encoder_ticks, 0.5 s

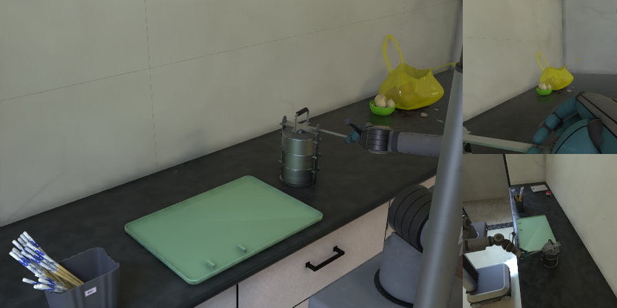R joints 106 78 85 116 27 -48 -39, 504 -345 183, 80 -2 -60, 13 -97 20, 1, tips 15 27 90, 16 45 91, 5 36 56. Torso joints 589. Base. Camera -385 852 819, 69 -58 -43, -65 -76 -1
3249,2939,3012,3365,2360,1498,1601,1,15,27,90,16,45,91,5,36,56,589,0,0,2048

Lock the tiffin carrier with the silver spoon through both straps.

3164,2950,3006,3304,2361,1473,1601,0,16,30,90,17,42,90,5,36,56,589,0,0,2048
